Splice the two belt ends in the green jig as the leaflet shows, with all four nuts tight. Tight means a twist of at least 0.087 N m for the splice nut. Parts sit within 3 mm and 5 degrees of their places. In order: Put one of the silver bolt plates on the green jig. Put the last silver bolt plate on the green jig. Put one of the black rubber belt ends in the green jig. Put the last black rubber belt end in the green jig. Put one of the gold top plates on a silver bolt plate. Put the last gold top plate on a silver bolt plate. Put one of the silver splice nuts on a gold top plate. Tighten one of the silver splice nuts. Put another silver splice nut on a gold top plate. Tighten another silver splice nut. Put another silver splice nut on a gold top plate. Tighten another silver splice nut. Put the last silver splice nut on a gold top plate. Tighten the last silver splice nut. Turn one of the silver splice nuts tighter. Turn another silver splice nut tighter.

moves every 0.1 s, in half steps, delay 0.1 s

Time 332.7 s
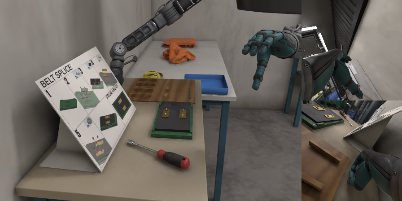C523 R455621546499600500487500401000t518535606i519556608m507544568r490542559e520535619 L552544399445557439539582542096t515512623i521394624m504394625r487393622e679547436

Rt500495501i499508500m500500502r500499502
Rt500497500r500499504
Rm500500502r500499505
Rm500499504
Rm500499504r500500503
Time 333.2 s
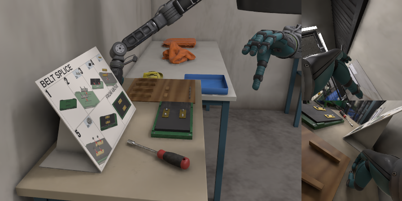C523 R455621546499600500487500401009t518530606i518563608m507544569r490541563e520535619 L552544399445557439539582542096t515512623i521394624m504394625r487393622e679547436

hold
Rm500500502
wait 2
R502500502
R504502501
R504502501
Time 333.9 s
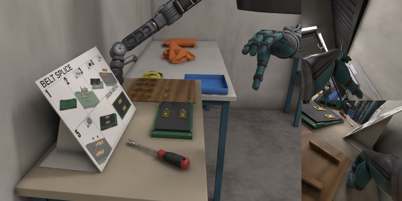C523 R455621546499600500487500401008t518530606i518564608m507543574r490541566e520535620 L552544399445557439539582542096t515512623i521394624m504394625r487393622e679547436

hold
hold
hold
Rt500505500i501495500
hold
Ri501495500
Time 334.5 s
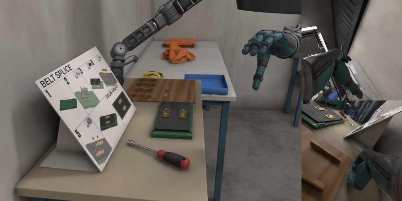C523 R456621547499600500487500401007t518531606i518563608m507543574r490541566e520535620 L552544399445557439539582542096t515512623i521394624m504394625r487393622e679547436

Ri501495500
Ri500495500
Rt500497500i500495500
Rt500499500i500499499
Rt500503498i500498497m500500498r500500498
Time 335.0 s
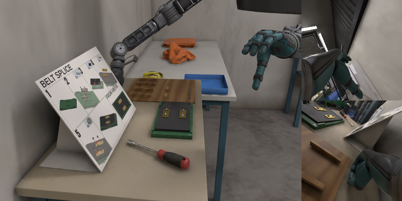C523 R456621546499600500487500401000t518534606i519555609m507543574r490541566e520535620 L552544399445557439539582542096t515512623i521394624m504394625r487393622e679547436

Rm500500497r500500497
Rt500505498i500497498m500500497
Ri501495498m500500497r500500497
Rm500500497r500500497
R500498500m500500497
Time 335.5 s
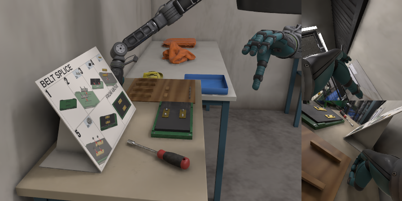C523 R456621547499600500487500401000t518535606i519556607m507543571r490541563e520535620 L552544399445557439539582542096t515512623i521394624m504394625r487393622e679547436

R500496502m500500497r500500497
R502488502
R502476500m500500497r500501497
R500464498
R500454500m500500497r500501498
